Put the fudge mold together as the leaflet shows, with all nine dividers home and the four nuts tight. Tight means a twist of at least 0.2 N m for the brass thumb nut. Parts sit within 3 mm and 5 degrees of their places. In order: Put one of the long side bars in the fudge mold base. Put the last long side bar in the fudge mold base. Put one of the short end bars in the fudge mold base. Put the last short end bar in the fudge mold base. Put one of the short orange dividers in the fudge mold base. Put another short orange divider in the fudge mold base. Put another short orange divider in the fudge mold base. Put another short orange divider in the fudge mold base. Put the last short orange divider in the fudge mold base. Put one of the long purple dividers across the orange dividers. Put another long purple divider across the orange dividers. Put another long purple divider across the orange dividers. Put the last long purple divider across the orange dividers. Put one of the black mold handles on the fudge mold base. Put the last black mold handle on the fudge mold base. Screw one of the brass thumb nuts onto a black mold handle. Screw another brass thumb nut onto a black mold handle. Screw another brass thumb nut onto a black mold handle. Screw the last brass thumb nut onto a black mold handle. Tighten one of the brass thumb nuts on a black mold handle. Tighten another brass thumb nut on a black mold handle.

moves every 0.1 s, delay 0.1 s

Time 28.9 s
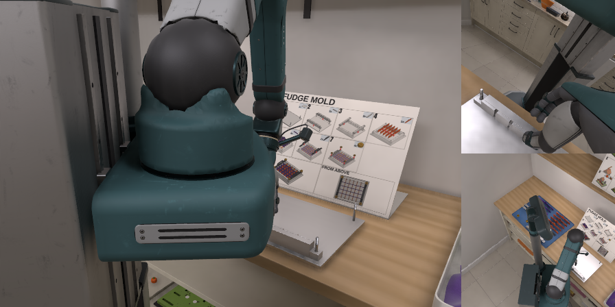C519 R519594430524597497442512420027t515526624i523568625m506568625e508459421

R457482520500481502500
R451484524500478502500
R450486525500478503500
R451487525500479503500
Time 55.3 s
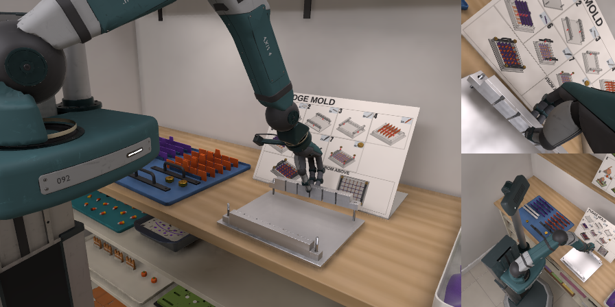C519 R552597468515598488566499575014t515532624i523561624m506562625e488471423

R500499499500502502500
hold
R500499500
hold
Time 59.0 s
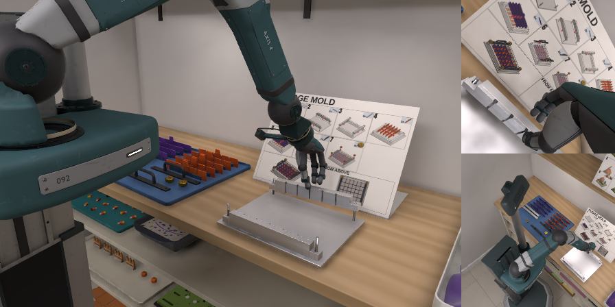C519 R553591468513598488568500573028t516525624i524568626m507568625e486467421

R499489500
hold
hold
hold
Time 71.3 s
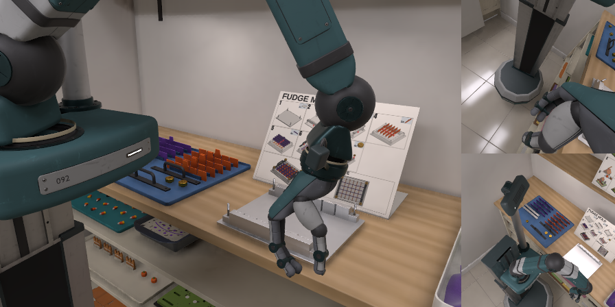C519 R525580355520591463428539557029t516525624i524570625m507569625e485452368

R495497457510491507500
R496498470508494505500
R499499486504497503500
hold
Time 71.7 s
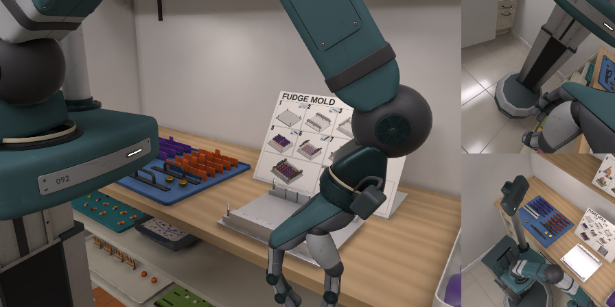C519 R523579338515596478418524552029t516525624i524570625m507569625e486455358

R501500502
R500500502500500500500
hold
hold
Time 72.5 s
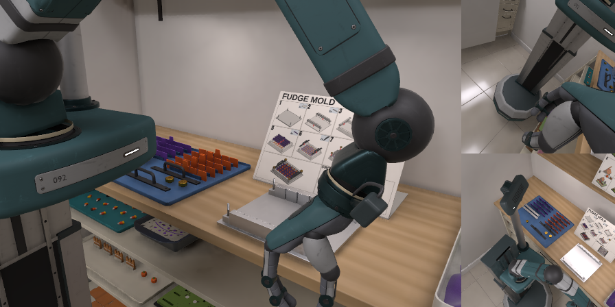C519 R519579341514597478418524552029t516525624i524570625m507569625e482455361

B458500497
B450500496
B443500496
B437500496
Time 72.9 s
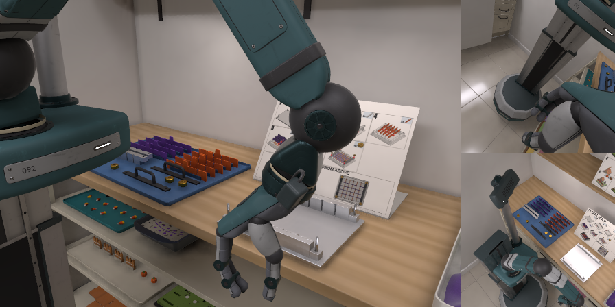C519 R501579350514597478418524553029t516525624i524570625m507569625e464455370

B432500495
B430501494
B429501494
B429500496
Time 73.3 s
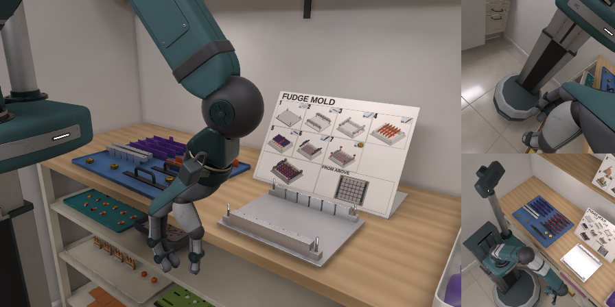C519 R475579364514597478419524554029t516525624i524570625m507569625e439455384

B429500497
B433500495
B437500495
B443500496
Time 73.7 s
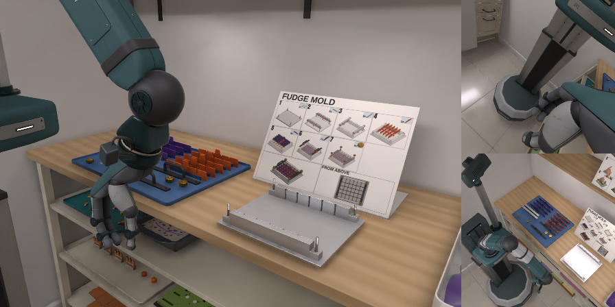C519 R450579378514597478420524555029t516525624i524570625m507569625e415455399

B450500496
B458500497
B466500498
B476500498
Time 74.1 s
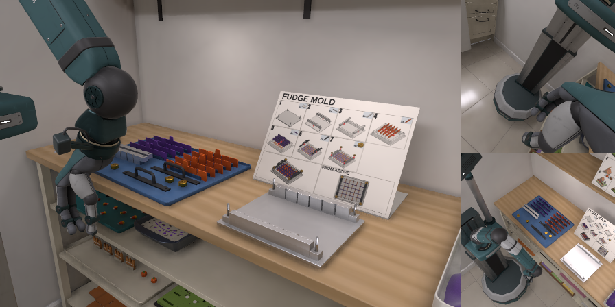C519 R434579387513597478420524556029t516525624i524570625m507569625e399455408

B486500499
hold
B501500505
B504500513
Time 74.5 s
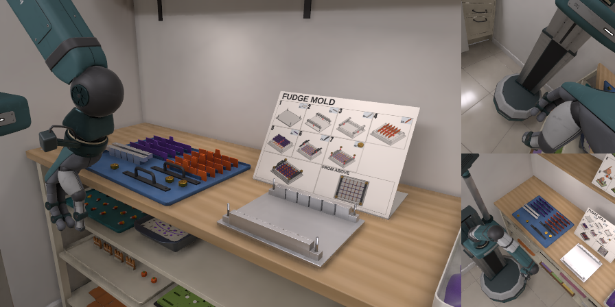C519 R432579389513597478420524556029t516525624i524570625m507569625e396455410

B504500522
B505500529
R500500501 B507500535
B509501542
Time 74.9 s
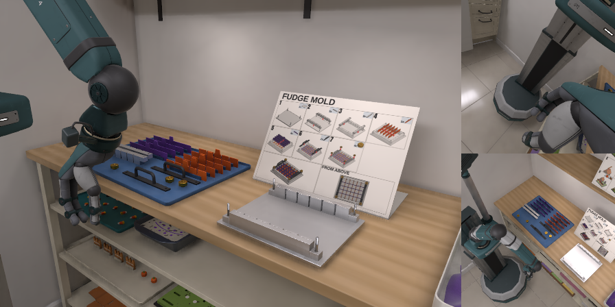C519 R437579396515597479416524549029t516525624i524570625m507569625e400455414

B510501549
R500500501 B511501555
B512501560
B513501565
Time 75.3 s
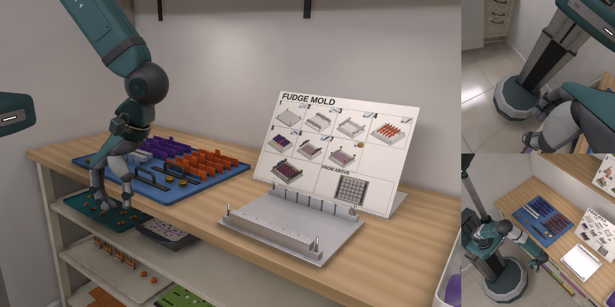C519 R447579412518597481410524536029t516525624i524570625m507569625e408455424

B514501570
B515501574
R500499501 B516501578
B517501581
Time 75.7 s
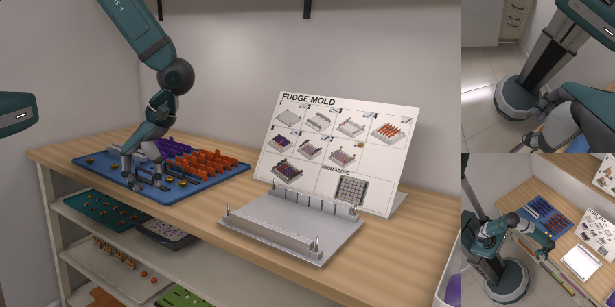C519 R457579436522597486404524516029t516525624i524570625m507569625e415455440

B517502584
B517502586
R500500500500499500500 B517502586
B517502585
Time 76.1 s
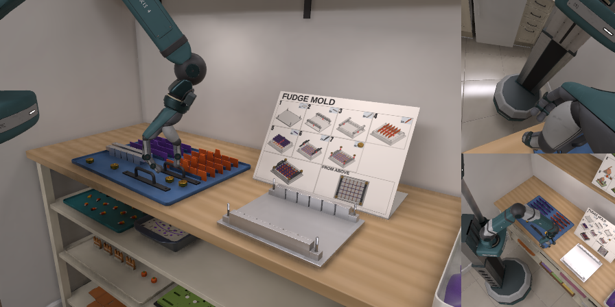C519 R461579466524597492403524491029t516525624i524570625m507569625e420455459

R500500500500500500500 B518502586
B518502586
B517502584
B516502582
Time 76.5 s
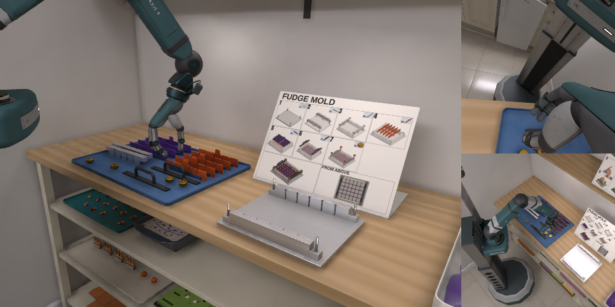C519 R457579497526597498409524467029t516525624i524570625m507569625e419455480

B516502579
R500500499 B515502575
B514502571
B513501567
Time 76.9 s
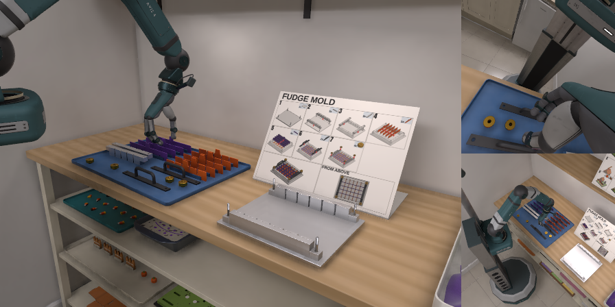C519 R448579522526597504418524447029t516525624i524570625m507569625e414455497

B512501563
B511501557
B510501552
R501500499 B509501545
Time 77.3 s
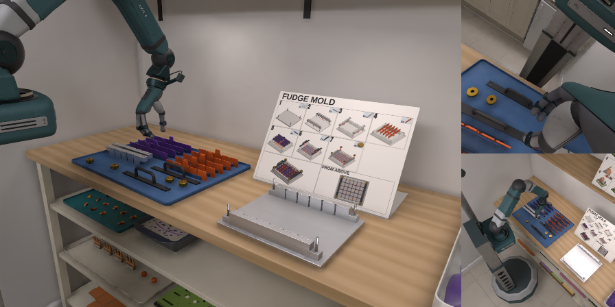C519 R437579539525597508428524434029t516525624i524570625m507569625e408455509

B508501539
B506501531
B504501524
B503501517
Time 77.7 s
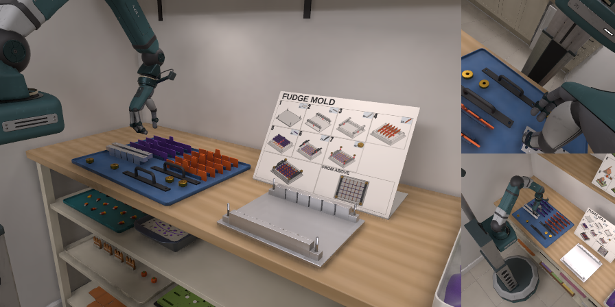C519 R430579548524597510435524428029t516525624i524570625m507569625e404455515

R501500499 B502501510
hold
hold
hold
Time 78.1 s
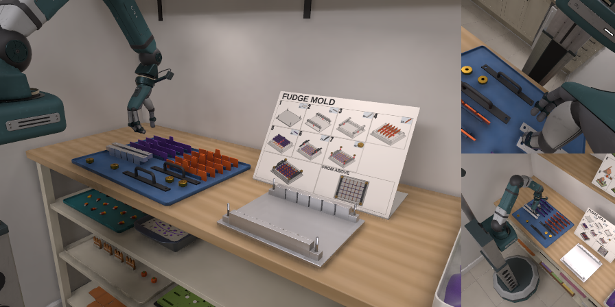C519 R429579549523597511436524427029t516525624i524570625m507569625e404455516

hold
hold
R499503499t500498500i500501500m500501500 B500500500
R496508497t500496500i500503500m500504500
R493522496500499500500
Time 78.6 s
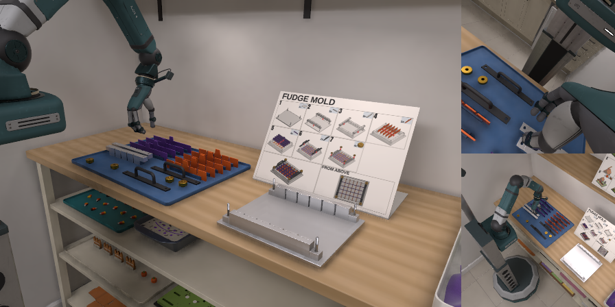C519 R428580549523597511436524427031t516524624i524570625m507569625e404456517

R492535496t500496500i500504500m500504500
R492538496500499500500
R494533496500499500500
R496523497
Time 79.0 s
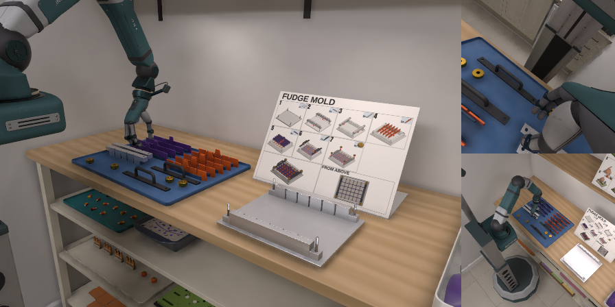C519 R425593547523597511437523426039t515520624i524574625m507574625e405464523

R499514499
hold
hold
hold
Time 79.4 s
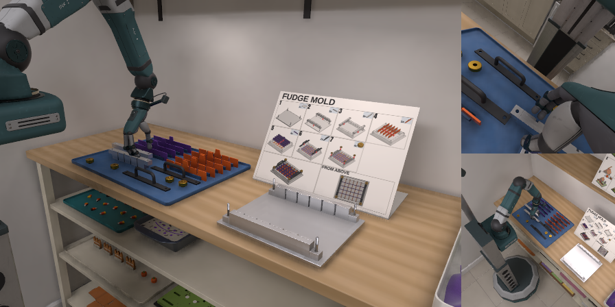C519 R424598547523597511437523426039t515520624i524575625m507574625e406466524

R500500499
R501501498
R504503493498502501500
R508506487496504502500
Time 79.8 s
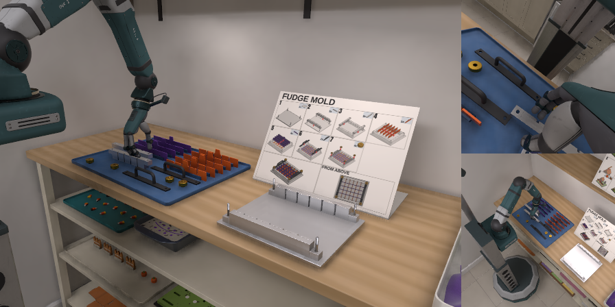C519 R425599546523597510437522426039t515520624i524575625m507574625e407466524

R510508484495505503500
R510509485495504503500
R507510489496503503500
R503511493
